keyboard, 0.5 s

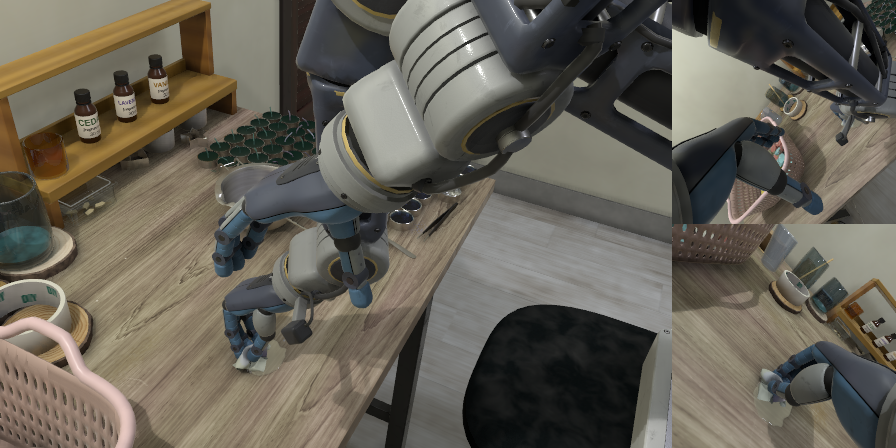R -74 567 522, -5 99 -9, -89 0 45, 0, tips 13 34 104, 18 46 106, 3 45 105, -10 40 102. L -12 308 363, 0 100 0, 89 0 -45, 81, tips 13 10 103, 18 -89 104, 3 -89 105, -11 -90 102. Camera 584, 3 59 81, 100 -5 0

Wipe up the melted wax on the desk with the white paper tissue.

R> a1 w8
